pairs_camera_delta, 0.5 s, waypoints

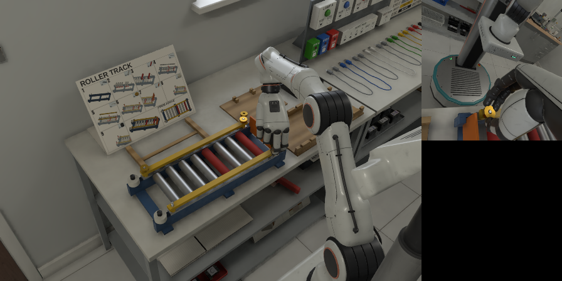R 231 15 1409, 1 72 70, 6 70 -72, 17, tips 12 49 175, 34 86 177, 9 87 177, -14 58 83, -30 58 76. Base. Camera 1106, 0 -72 -70

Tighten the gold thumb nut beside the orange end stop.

position x=-1 y=+0 z=+0 rotation rx=-0.3 ry=+10.9 rz=+11.1 grip=-16 thumb thumb_x=+11 thumb_y=+27 thumb_z=-8 index index_x=-3 index_y=-12 index_z=-4 middle middle_x=-1 middle_y=-14 middle_z=-6 ring ring_x=-1 ring_y=+2 ring_z=-4 little little_x=+0 little_y=+1 little_z=-3 | base forward=+0 left=+0 turn_left=+0.0
